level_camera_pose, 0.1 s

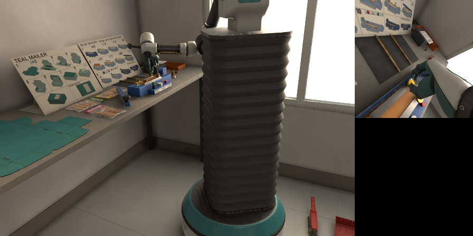R -180 406 1702, -1 100 0, 6 0 100, 15, tips 14 36 122, 24 66 125, 6 66 124, -10 40 61, -21 39 55. Base. Camera 1277, -2 38 92, 100 5 0
R455602676499600500506500600015t500500500i500500500m500500500r500500500l500500500 B500500500

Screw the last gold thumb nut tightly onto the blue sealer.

R455603676501600500460501592033t502484503i500504500m500503500r500500505l500500504
